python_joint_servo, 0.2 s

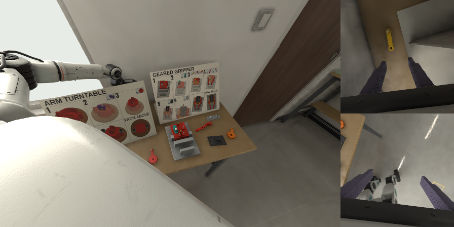R joints 98 72 -71 126 -72 109 -97, 327 -301 297, 0 0 -100, -42 -91 0, 128. L joints 89 78 -114 82 -87 65 139, 410 552 38, 1 2 -100, -70 -72 -2, 58. Torso joints 403. Base. Head 34 49. Camera 135 43 569, 55 37 -75, 55 -83 0
right.servo_j([1.707, 1.254, -1.238, 2.207, -1.249, 1.909, -1.688])
right.gripper.move(0.128)
left.servo_j([1.558, 1.365, -1.985, 1.426, -1.526, 1.134, 2.429])
left.gripper.move(0.058)
torso.move(0.403)
base.move(0.000, 0.000, 0.000)
head.move(0.586, 0.848)

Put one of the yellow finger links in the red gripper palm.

left.servo_j([1.554, 1.353, -1.982, 1.420, -1.525, 1.136, 2.435])
head.move(0.584, 0.848)
